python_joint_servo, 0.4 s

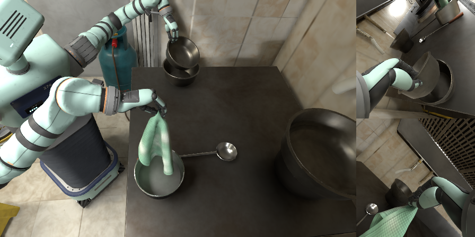R joints 114 28 -44 75 80 -67 46, 623 132 1184, 39 42 -82, 56 60 57, 0, tips 12 32 105, 18 39 104, 3 42 106. L joints -39 65 87 99 140 -106 6, 274 606 1003, 10 -1 -100, -98 15 -10, 0, tips 14 -35 104, 17 -45 105, 3 -43 106. Torso joints 132. Camera 845 -116 1613, -33 49 -81, 77 63 7
right.servo_j([1.997, 0.497, -0.760, 1.308, 1.389, -1.171, 0.795])
right.gripper.move(0.000)
right.move_thumb(0.012, 0.032, 0.105)
right.move_index(0.018, 0.039, 0.104)
right.move_middle(0.003, 0.042, 0.106)
left.servo_j([-0.674, 1.129, 1.526, 1.721, 2.451, -1.848, 0.111])
left.gripper.move(0.000)
left.move_thumb(0.014, -0.035, 0.104)
left.move_index(0.017, -0.045, 0.105)
left.move_middle(0.003, -0.043, 0.106)
torso.move(0.132)

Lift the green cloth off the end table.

right.servo_j([2.008, 0.481, -0.766, 1.298, 1.380, -1.174, 0.805])
right.move_thumb(0.017, 0.068, 0.085)
right.move_index(0.015, 0.018, 0.092)
right.move_middle(0.005, 0.028, 0.098)
left.servo_j([-0.668, 1.124, 1.522, 1.707, 2.453, -1.849, 0.100])
left.move_thumb(0.017, -0.063, 0.088)
left.move_index(0.016, -0.024, 0.093)
left.move_middle(0.004, -0.028, 0.097)
